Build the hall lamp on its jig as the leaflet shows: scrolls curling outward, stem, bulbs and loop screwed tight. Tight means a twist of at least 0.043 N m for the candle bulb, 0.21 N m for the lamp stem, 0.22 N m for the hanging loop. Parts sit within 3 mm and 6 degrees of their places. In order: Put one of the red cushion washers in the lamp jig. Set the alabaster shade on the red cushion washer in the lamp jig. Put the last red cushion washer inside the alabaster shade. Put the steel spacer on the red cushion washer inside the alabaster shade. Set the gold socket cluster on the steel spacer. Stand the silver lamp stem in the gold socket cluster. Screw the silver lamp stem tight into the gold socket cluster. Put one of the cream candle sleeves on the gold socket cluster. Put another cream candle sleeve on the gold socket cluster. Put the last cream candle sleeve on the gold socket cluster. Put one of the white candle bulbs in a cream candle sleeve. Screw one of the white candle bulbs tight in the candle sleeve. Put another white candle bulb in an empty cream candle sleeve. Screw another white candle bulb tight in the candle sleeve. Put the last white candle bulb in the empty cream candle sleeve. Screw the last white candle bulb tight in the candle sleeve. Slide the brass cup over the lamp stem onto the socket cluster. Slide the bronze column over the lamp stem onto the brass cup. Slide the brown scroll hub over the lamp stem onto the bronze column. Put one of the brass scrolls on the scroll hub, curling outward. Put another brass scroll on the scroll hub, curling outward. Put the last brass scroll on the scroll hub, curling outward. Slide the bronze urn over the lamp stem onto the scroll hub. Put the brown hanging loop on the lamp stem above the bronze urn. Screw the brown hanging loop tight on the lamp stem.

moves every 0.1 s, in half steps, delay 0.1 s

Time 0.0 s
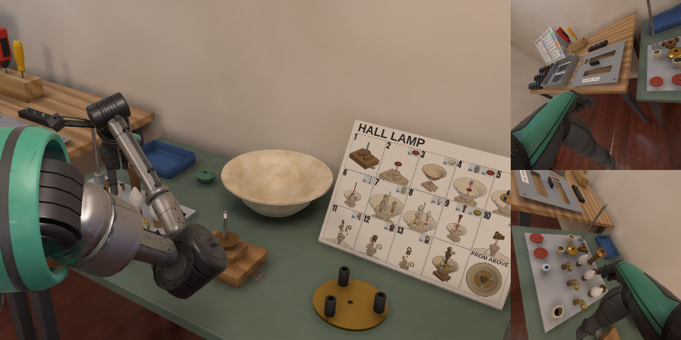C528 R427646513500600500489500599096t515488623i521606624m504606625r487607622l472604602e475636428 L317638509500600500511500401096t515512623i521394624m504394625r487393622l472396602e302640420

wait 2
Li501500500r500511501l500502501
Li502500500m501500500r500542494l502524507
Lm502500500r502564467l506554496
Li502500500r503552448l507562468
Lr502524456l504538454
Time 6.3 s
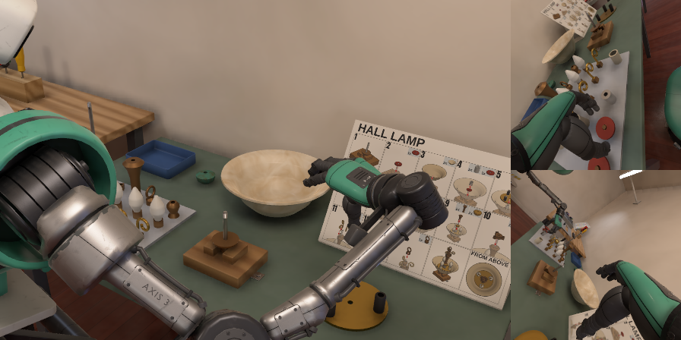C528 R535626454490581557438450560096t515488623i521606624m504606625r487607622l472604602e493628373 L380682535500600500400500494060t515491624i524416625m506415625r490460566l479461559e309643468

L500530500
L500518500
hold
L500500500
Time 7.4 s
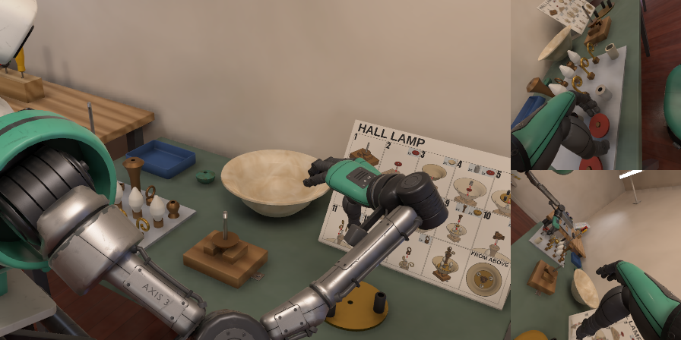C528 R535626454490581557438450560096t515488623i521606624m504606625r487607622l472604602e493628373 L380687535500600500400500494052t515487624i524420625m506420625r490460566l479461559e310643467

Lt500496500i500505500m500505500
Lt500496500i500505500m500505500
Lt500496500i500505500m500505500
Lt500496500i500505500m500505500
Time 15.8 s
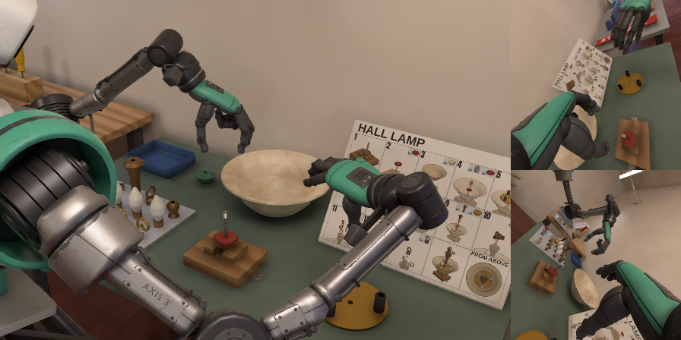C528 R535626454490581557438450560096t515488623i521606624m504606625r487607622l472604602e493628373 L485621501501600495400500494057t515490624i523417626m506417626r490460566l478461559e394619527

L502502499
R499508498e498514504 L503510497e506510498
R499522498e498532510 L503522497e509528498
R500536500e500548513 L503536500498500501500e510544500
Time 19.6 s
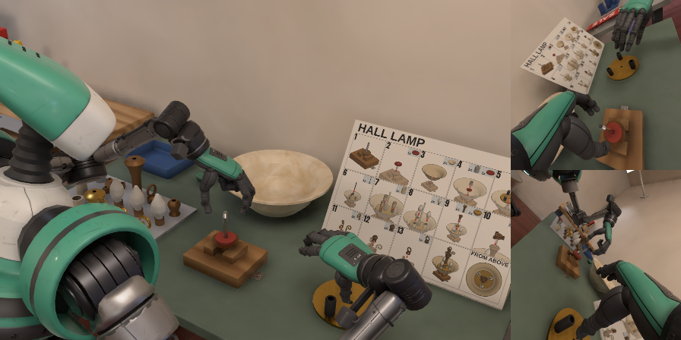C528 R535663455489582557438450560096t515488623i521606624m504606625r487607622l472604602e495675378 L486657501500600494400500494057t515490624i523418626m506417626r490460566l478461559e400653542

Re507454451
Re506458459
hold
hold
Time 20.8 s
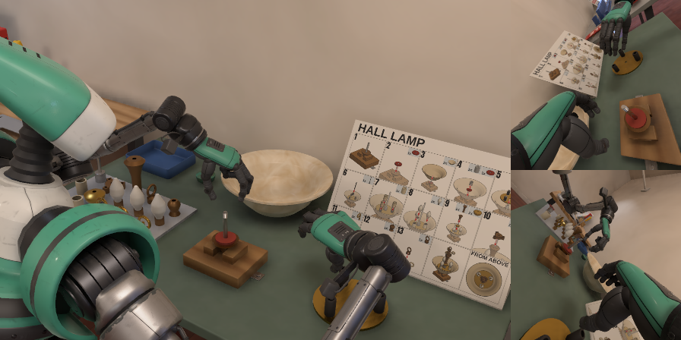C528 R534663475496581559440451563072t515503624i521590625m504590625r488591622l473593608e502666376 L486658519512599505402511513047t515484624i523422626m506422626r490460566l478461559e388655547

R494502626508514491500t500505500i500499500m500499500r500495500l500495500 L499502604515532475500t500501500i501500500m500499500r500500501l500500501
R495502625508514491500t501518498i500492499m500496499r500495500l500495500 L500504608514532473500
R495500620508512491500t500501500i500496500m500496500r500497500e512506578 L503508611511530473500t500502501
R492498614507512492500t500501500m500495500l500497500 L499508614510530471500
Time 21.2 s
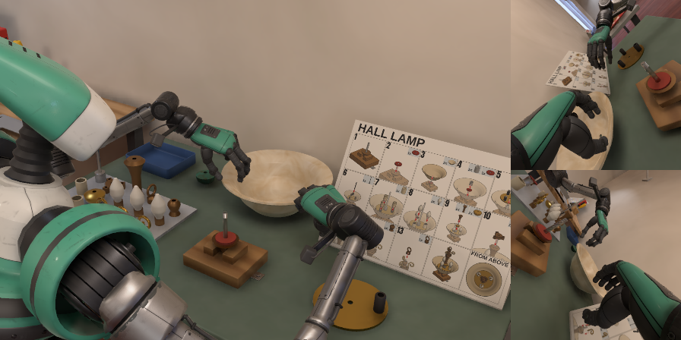C528 R533663502506577563444451566052t515516624i521582625m504582625r488581622l473583609e506669392 L487658542532594511411525539044t515482624i524424625m506424625r490460566l479461560e376657549

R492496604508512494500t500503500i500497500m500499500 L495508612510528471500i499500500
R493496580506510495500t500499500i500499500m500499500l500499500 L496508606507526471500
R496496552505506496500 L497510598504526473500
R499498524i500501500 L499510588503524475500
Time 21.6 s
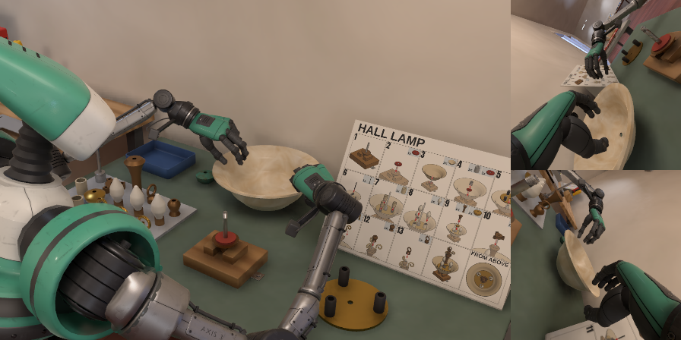C528 R532663524515575565447451569041t515521624i521576625m504578625r488578622l472580609e507669407 L487660566553585507428540557046t515484624i524423625m506423625r490460567l478461560e376659548

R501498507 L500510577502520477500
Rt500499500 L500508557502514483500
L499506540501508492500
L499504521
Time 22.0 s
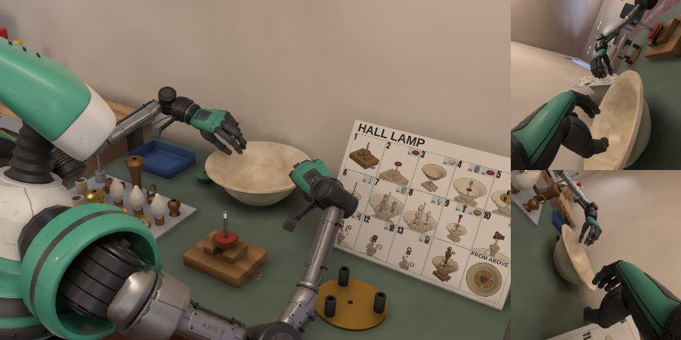C528 R532662527516574566447450569045t515517624i521577625m504577625r488578622l472579609e507669410 L488662582567575499445550567046t515484624i523423625m506423625r490460567l478461560e385656547

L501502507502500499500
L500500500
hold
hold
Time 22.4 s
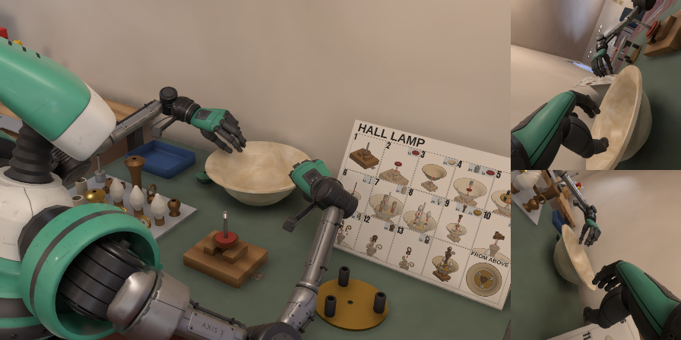C528 R532662527516574566447450569045t515517624i521577625m504577625r488578622l472579609e507669410 L488662584568573498447551568046t515484624i523423625m506423625r490460567l478461560e388654547

hold
R493500516 L486488511
R482502535500496500500 L469480525500496500500
R473504553500492500500 L453486541500492500500
R469504561502490499500 L447504548501488502500
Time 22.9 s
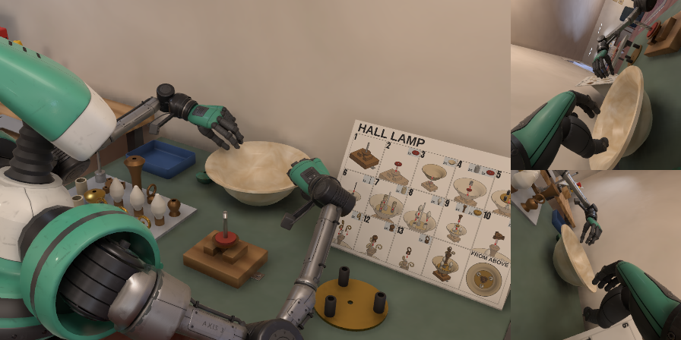C528 R530663530515574566446450568045t515517624i521577625m504577625r488578622l472579609e507669413 L485660587568573499446550568045t515484624i523423625m506423625r490460567l478461560e386653548

R473504555502492499500 L457518542501490502500
R480502539500494500500 L471526528500494500500
R491500520 L486518511
hold
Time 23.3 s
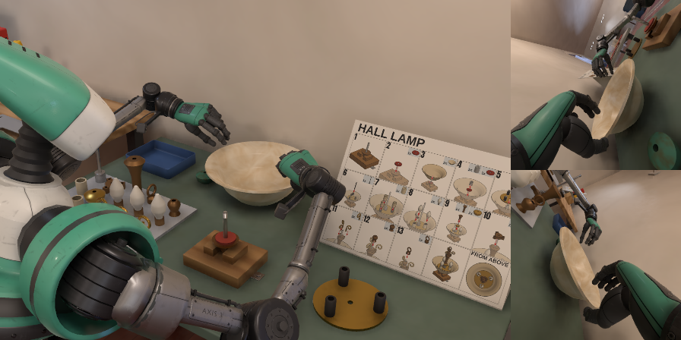C528 R525664542511574567442450564045t515517624i521577625m504577625r488578622l472579609e505668424 L476663596568574504442550564045t515484624i523423625m506423625r490460567l478461560e381654549

hold
hold
L500500500
hold
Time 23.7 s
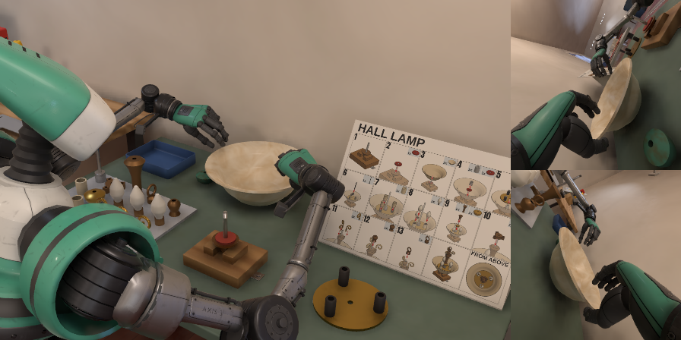C528 R524664543511574567442450564045t515517624i521577625m504577625r488578622l472579609e505667424 L475664596567574504442550564045t515484624i523423625m506423625r490460567l478461560e381655549

R500504503t500504500i500496500m500495500r500495500l500496500 L504504499t500495500i500504500m500505500
R500512510t501511499i500495500m500497500 L514512499
R502522522t500502500i500498500m500499500r500498500l500499500 L524522501t500497500i500501500m500501500r500500499
R504528530t500506499i500496499m500498499r500499500l500498500 L531530503t500493499i500503500m500502499r500500498l501500499
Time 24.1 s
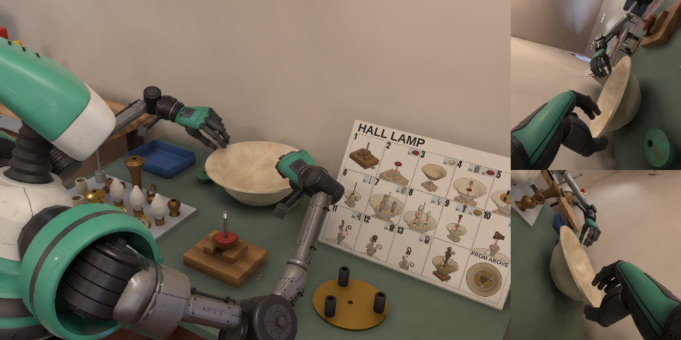C528 R525666544511574567442450564035t516523624i521573625m504574625r488574622l472576609e504668425 L477666596568574504442550564038t515480625i523427625m506427625r490460567l478461560e382654548

R504530530t499497501i500499500m500498500r500499500l500499500 L530530502t500498500i501500500m500501500r500500499l501500500
R502524522 L524524501t500494499i500503500m500504500r500500499l500500499
R500514513i500501501 L514514501t500502500i500500501m500500501r500500501l500501500
R499504506i500501500 L506504498i500501500
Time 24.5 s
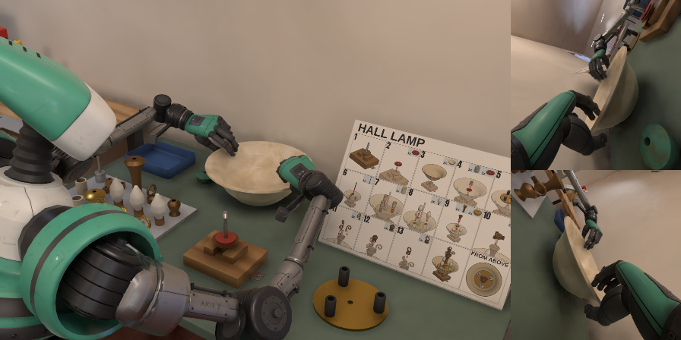C528 R525671550511574567442450564036t515521625i521572625m504572625r488573622l472575609e502668430 L483672597567574504442550564032t515475624i524428625m506429625r490460565l479461559e389653547

Li500499500
hold
Ll500499500
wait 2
L498498501
hold
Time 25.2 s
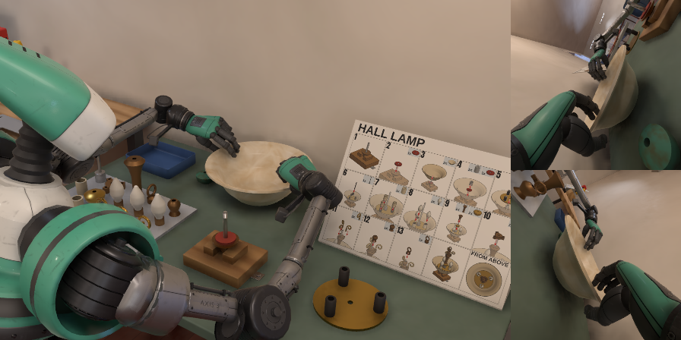C528 R525672550511574567442450564037t515521625i521572625m504572625r488573622l472575609e502668431 L483672596567574504442550564035t515478624i524427625m506428626r490460566l478461559e389653547

hold
hold
Le494490505
Le488484510
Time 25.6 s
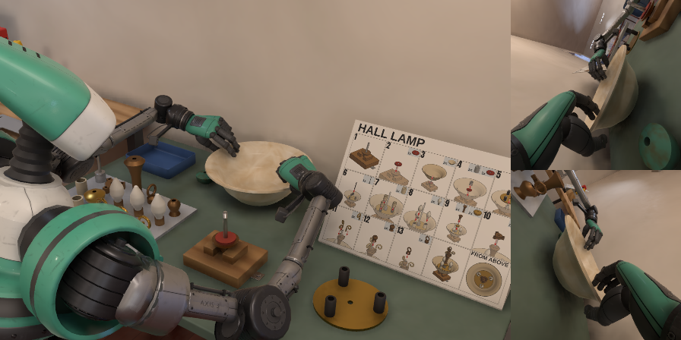C528 R525672550511574567442450564037t515521625i521572625m504572625r488573622l472575609e502668431 L483672596568574504442550564035t515478624i524427625m506428626r490460566l478461560e389652547

Le484482513
L499500498500502500500e486484511
Le486480511
Le488480510
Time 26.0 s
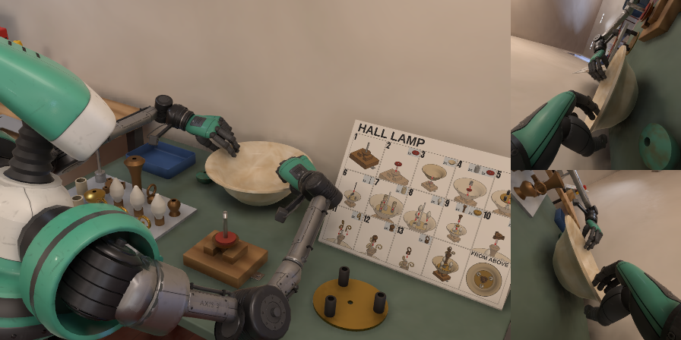C528 R525672550511574567442450564037t515521625i521572625m504572625r488573622l472575609e502668431 L483672596567574503442550564036t515478624i524427625m506428626r490460566l478461560e387649549

Le489478506
Le492478506
Le492478506
Le493480503
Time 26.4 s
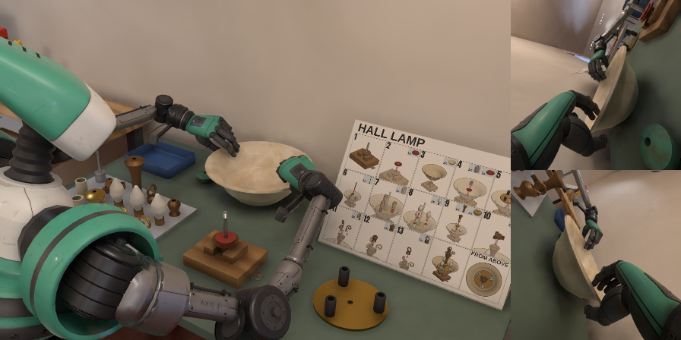C528 R525672550511573567442450564037t515521625i521572625m504572625r488573622l472575609e502668431 L483672596567574503442550564036t515478624i524427625m506428626r490460566l478461560e385644551

Le494478505
Le497476505
hold
hold
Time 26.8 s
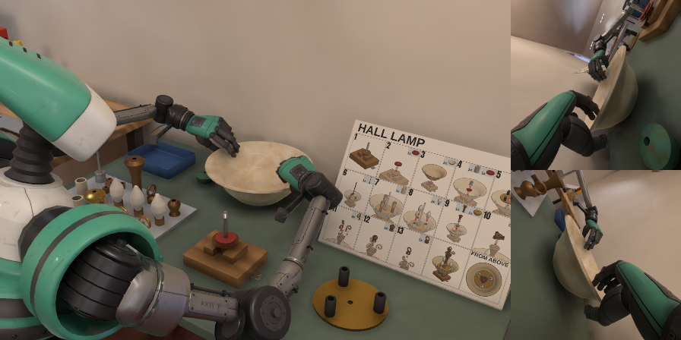C528 R525672550511574567442450564037t515521625i521572625m504572625r488573622l472575609e502668431 L483672597567574503442550564036t515478624i524427625m506428626r490460566l478461560e383639553

hold
hold
Re506492495
R500498500e519480485
Re528470480
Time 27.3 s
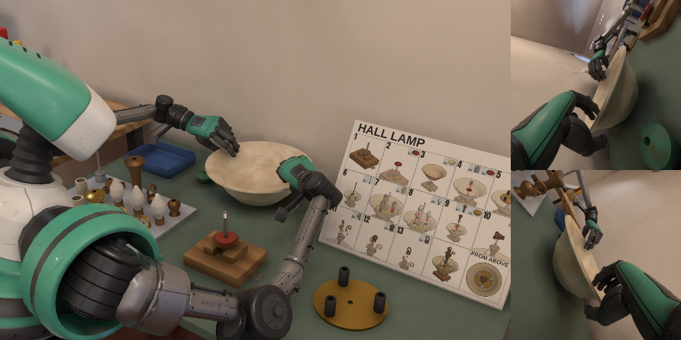C528 R525672550511573567442450564037t515521625i521572625m504572625r488573622l472575609e503667431 L483672597567574503442550564036t515478624i524427625m506428626r490460566l478461560e384639553

Re528468480
Re526466481
Re523466484
Re518470488
